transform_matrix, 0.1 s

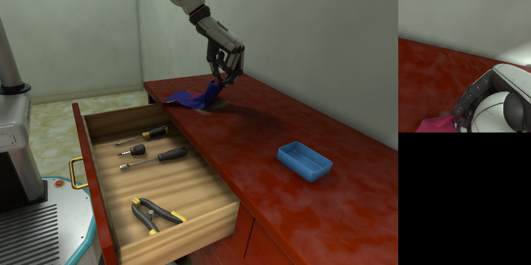R 213 756 842, -1 -1 -100, 63 78 -1, 0, tips 23 60 175, 34 78 178, 9 77 176, -15 61 80, -31 60 73. Camera 851 318 1111, -74 42 -52, 47 88 5
matrix: -0.777 0.630 -0.008 0.213 0.630 0.777 -0.011 0.756 -0.001 -0.014 -1.000 0.842; gripper: 0.000; thumb: 0.023 0.060 0.175; index: 0.034 0.078 0.178; middle: 0.009 0.077 0.176; ring: -0.015 0.061 0.080; little: -0.031 0.060 0.073

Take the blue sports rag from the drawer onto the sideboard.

matrix: -0.754 0.657 -0.001 0.233 0.657 0.754 -0.002 0.773 -0.001 -0.002 -1.000 0.820; thumb: 0.023 0.070 0.171; index: 0.032 0.071 0.175; middle: 0.009 0.073 0.174; ring: -0.015 0.061 0.079; little: -0.030 0.059 0.072
